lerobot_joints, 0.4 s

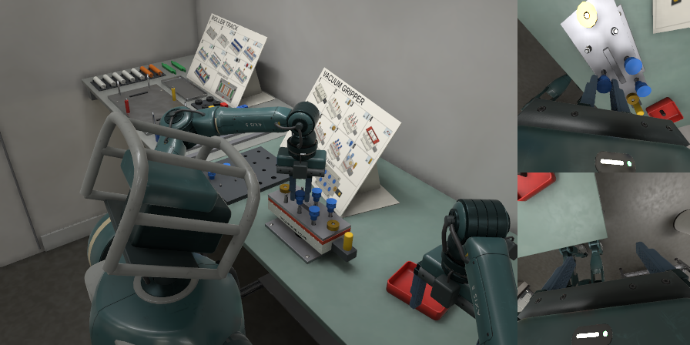R joints 125 59 -88 104 -63 115 -128, 375 -282 200, 0 0 -100, 0 -100 0, 110. L joints 118 41 -97 93 -69 100 -81, 463 194 137, 1 0 -100, 72 -70 0, 23. Torso joints 256. Base. Camera -160 -534 821, 48 69 -54, 82 -57 -1
{"right_j1.pos": 124.6, "right_j2.pos": 58.5, "right_j3.pos": -88.2, "right_j4.pos": 104.3, "right_j5.pos": -62.9, "right_j6.pos": 115.0, "right_j7.pos": -127.9, "right_grip.pos": 100, "left_j1.pos": 117.7, "left_j2.pos": 40.9, "left_j3.pos": -96.6, "left_j4.pos": 93.1, "left_j5.pos": -68.8, "left_j6.pos": 100.2, "left_j7.pos": -81.3, "left_grip.pos": 21, "t1.pos": 255.7, "forward.pos": 0.0, "left.pos": 0.0, "turn_left.pos": 0.0}

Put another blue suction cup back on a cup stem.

{"right_j1.pos": 124.6, "right_j2.pos": 58.5, "right_j3.pos": -88.2, "right_j4.pos": 104.3, "right_j5.pos": -62.9, "right_j6.pos": 115.0, "right_j7.pos": -127.9, "right_grip.pos": 100, "left_j1.pos": 117.0, "left_j2.pos": 41.2, "left_j3.pos": -96.8, "left_j4.pos": 93.8, "left_j5.pos": -69.4, "left_j6.pos": 99.5, "left_j7.pos": -81.1, "left_grip.pos": 12, "t1.pos": 255.6, "forward.pos": -0.1, "left.pos": 0.1, "turn_left.pos": 0.0}
